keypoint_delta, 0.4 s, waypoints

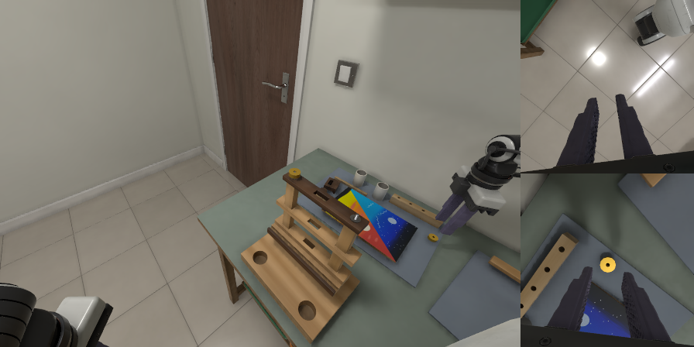R 538 512 383, 0 100 0, -32 0 -95, 39. L -241 477 51, 0 100 0, 1 0 -100, 24. Base. Head -20 40. Camera 1377, 0 64 77, 100 0 0

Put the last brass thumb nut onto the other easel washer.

R499565498502499502501500502 L500500500 E501500
